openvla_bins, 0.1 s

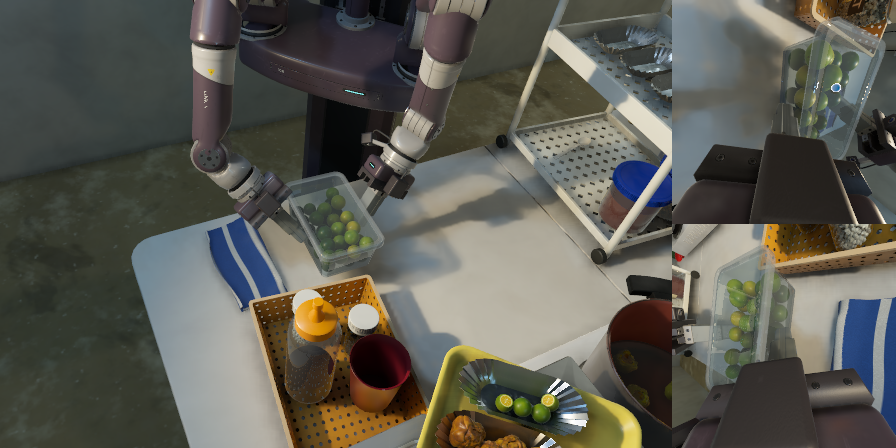R -71 19 1092, 65 65 40, -68 73 -8, 0. L 47 -12 1138, -51 80 31, -73 -22 -64, 0. Camera 907, 9 -67 -74

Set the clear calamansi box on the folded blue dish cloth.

113 130 125 128 128 127 0 113 130 125 128 128 128 1
